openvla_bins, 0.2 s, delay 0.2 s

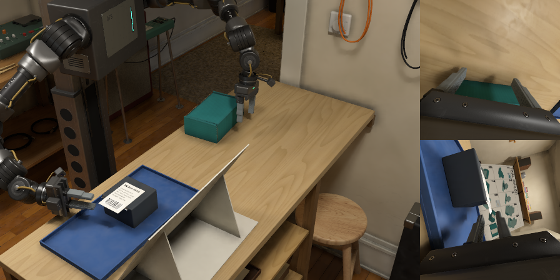R -344 176 1438, 97 13 -21, -1 -83 -56, 26. L 132 -95 1857, -4 92 39, -44 34 -83, 100. Base. Camera 1879, -1 -83 -56

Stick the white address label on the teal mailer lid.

136 129 126 128 128 128 67 128 128 128 128 128 128 232 128 128 128
